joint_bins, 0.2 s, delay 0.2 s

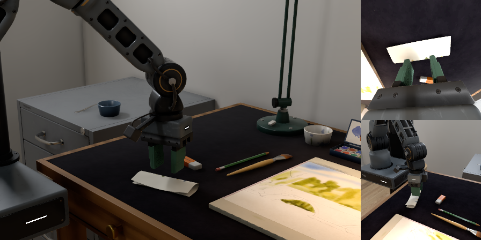R joints -65 28 108 0 43 138, 243 401 48, 0 1 -100, -95 -30 -1, 40. Torso joints 391. Camera 1074 -326 500, -70 64 -31, 68 74 0

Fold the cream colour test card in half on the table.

128 133 128 128 123 128 108 128
